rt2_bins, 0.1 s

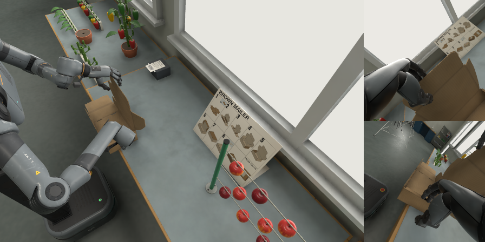R 410 -192 897, 0 2 -100, 8 100 3, 49, tips 17 14 124, 26 79 125, 6 80 124, -16 80 121. L 492 -5 1103, 30 -6 -95, -94 18 -31, 43, tips 17 -17 123, 26 -76 125, 6 -76 125, -15 -77 121. Base. Camera 324 -862 1895, 34 50 -80, 84 -54 2

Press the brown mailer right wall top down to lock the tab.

0 129 129 135 128 128 128 122 128 128 128 128 128 128 128 128 128 128 128 128 128 128 128 128 128 128 141 128 128 128 128 128 128 128 128 128 128 128 128 128 128 128
